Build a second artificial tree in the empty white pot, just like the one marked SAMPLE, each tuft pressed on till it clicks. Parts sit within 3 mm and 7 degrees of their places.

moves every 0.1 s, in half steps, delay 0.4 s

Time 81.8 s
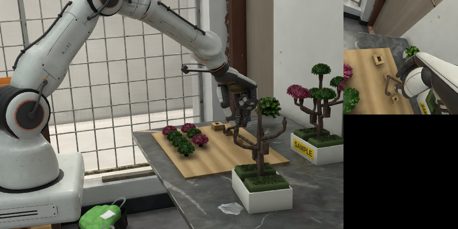C515 R550621644511597477568510573020t521545676i534587678m509587678r486557593l470556584e454509572

Rt500501500i500498500m500496499
Rt500504500i500495500m500494499
hold
Rt500503500i500495500m500496500
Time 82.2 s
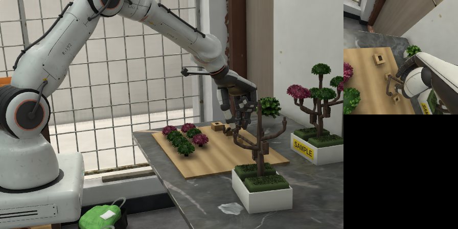C515 R551623644511597477568510573020t521545676i534587678m509587678r486557593l470556584e454509572

Rt500503500i500495500m500496500
Rt500503500i500495500m500496500
Rt500503500i500495500m500496500
Rt500499501i500499500m500496501
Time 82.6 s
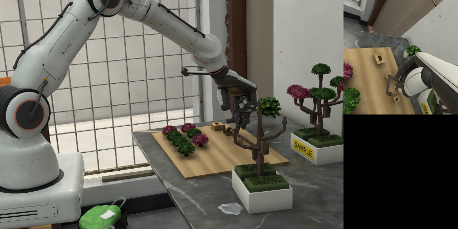C515 R551622644511597477568510573011t521549676i534582678m509581677r486557593l470556584e454509572

R498498496501500502500t500502499i499498499m500499499
R500498496503500505500t501508497i499496498m499498498r500500498l501500498
R503496494507500510500t501514495i498493497m499496497r500500496l501501496
R503488494509500509500t501514496m499495498r500500496
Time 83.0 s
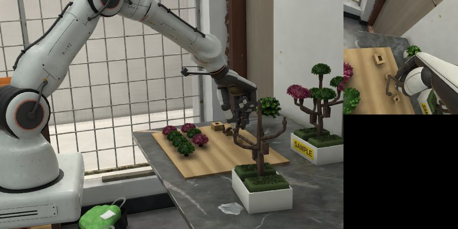C515 R551622644511597477568510573005t521550677i534578679m509577678r486557593l470556584e454509572

R502478495507500505500i498492497r500500496l501501496
R500468496504500503500r500501496l500501497
R500466496m500495497r500501496l500501497
R500476496r500501496l500501497
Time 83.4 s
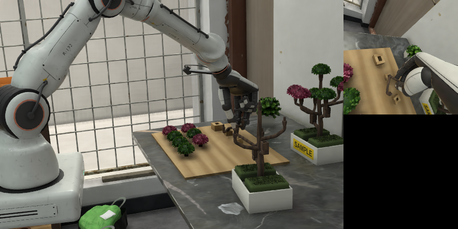C515 R551622644506598481567510573003t521553676i533578678m509576677r486557590l470557581e455509570

hold
R499498498i499493498r500501496l500501497
hold
R498496496r500501497l500501497
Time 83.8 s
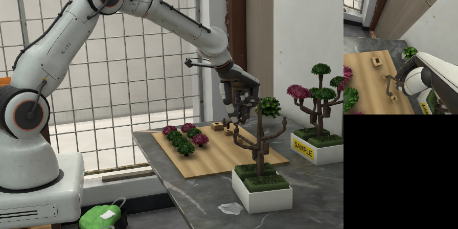C515 R551616643505598482567510574002t521553676i533577678m509576677r486558585l470558577e454507569

R501482481
R506468460r499502498
R512454434499502498500
R515450414497502499500
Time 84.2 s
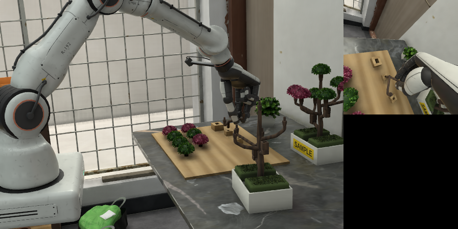C515 R551616643505598482567510574002t521553676i534577678m509577677r486559581l469559573e454507569

R517446405496502497500
R516450403496502497500
R517450405495502498500
R519448401495502498500
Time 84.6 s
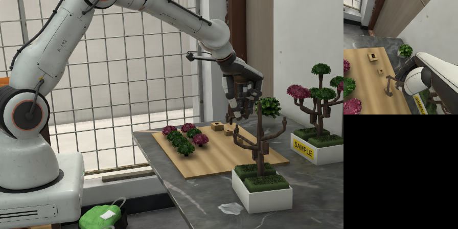C515 R553608630506598482568510573002t521553676i534577678m509577677r485560579l469560572e451501561

R518446399495502498500
R518448399495502498500
R521446400495502498500
R524448401495502498500
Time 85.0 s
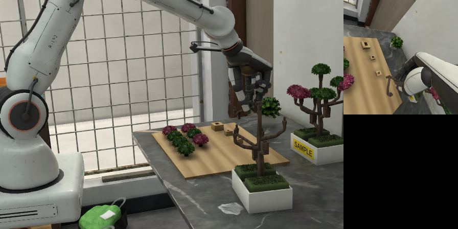C515 R557597609508598479569510572002t521553676i534577678m509577677r485560579l469560572e446495551

R525452400495504498500
R525456400495504498500
R525460400495504498500
R528460396495506498500
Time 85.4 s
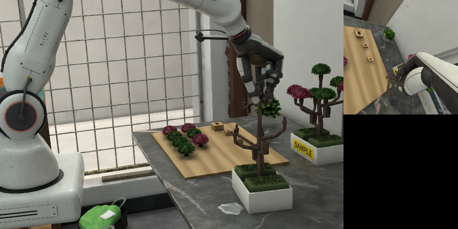C515 R562586587510597477570510571002t521553676i534577678m509577677r485560579l469560572e442491544

R528462396496506497500
R527464399496506497500
R522468397496506500500
R514470395496506502500
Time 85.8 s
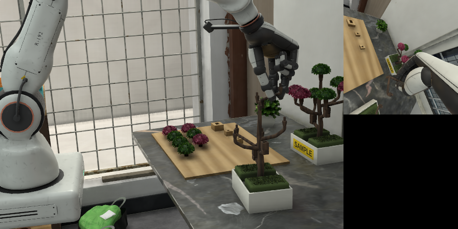C515 R568577565510596474573511568002t521553676i534577678m509577677r485560579l469560572e441490538

R498470392499506503500
R483474398501506502500
R464480401502504504500
R450494411506502506500
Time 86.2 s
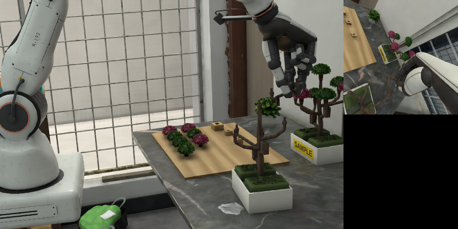C515 R572570542509595472575512565002t521553676i534577678m509577677r485560579l469560572e442491532

R442522427506502506500
R446548447
R463562474
R479562491499500503500
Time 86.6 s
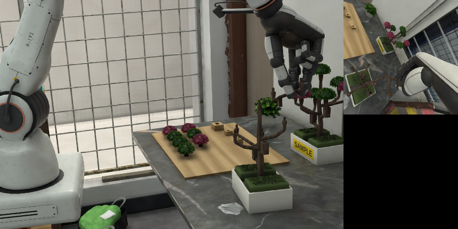C515 R565566521507596475577511563002t521553676i534577678m509577677r485560579l469560572e437489527

R492546498
R497528499
R498512501
R496506500
